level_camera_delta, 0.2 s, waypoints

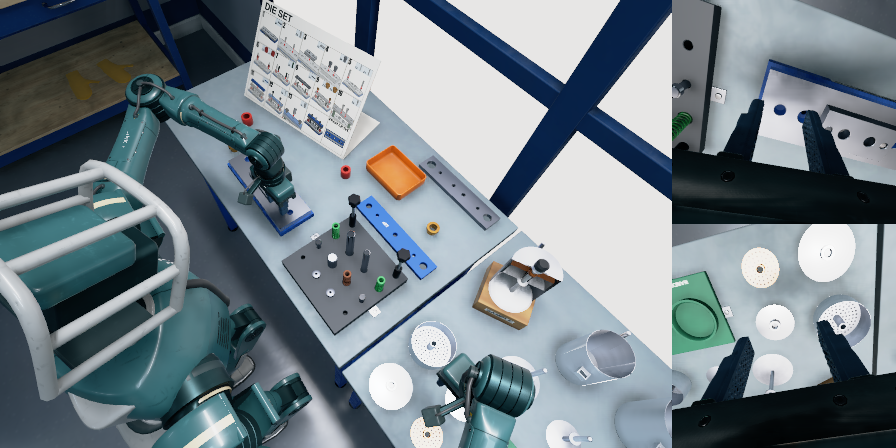R 218 752 59, 0 100 0, -60 0 80, 62. L -142 849 515, 0 100 0, -66 0 75, 39. Base. Camera 1808, 0 88 48, 100 -1 0

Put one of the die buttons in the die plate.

R500500500 L515499471500540500500 B500500500
